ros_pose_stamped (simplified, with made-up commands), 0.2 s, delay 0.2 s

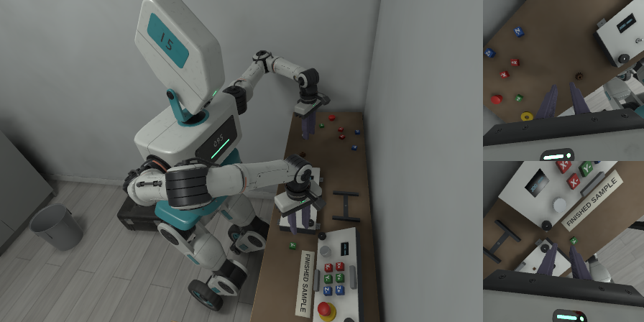R 431 -33 80, 0 0 -100, -56 -83 0, 32. L 277 414 84, 0 -1 -100, -21 -98 1, 32. Base. Camera 664 -516 868, -48 57 -67, 84 53 -16
right_pose: {position: {x: 0.4307, y: -0.0333, z: 0.0799}, orientation: {x: 0.956, y: -0.292, z: 0.001, w: 0.000}}
right_gripper: {position: 0.0321}
left_pose: {position: {x: 0.2770, y: 0.4138, z: 0.0841}, orientation: {x: 0.994, y: -0.107, z: 0.002, w: 0.004}}
left_gripper: {position: 0.0319}
base: {forward: 0.0000, left: 0.0000, turn_left: 0.000}

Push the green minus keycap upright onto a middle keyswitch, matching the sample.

right_pose: {position: {x: 0.4220, y: -0.0619, z: 0.0642}, orientation: {x: 0.999, y: 0.045, z: 0.001, w: 0.002}}
left_pose: {position: {x: 0.2716, y: 0.5265, z: 0.0721}, orientation: {x: 0.989, y: 0.148, z: 0.000, w: 0.000}}
